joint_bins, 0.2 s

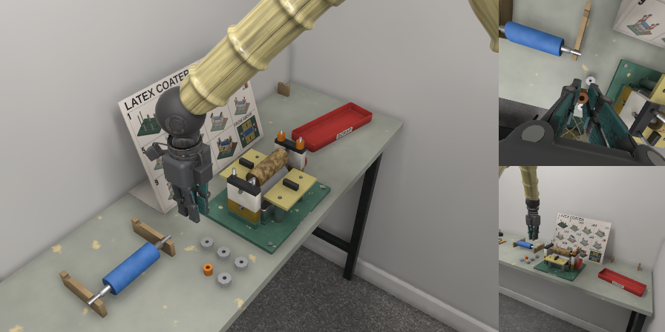R joints 140 4 11 98 -16 -44 32, 779 -164 152, -1 -1 -100, -27 -96 1, 15. Torso joints 605. Base. Camera 432 397 792, 29 -72 -63, -93 -37 0

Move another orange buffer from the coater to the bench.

116 123 128 127 128 140 132 0 128 128 128 128
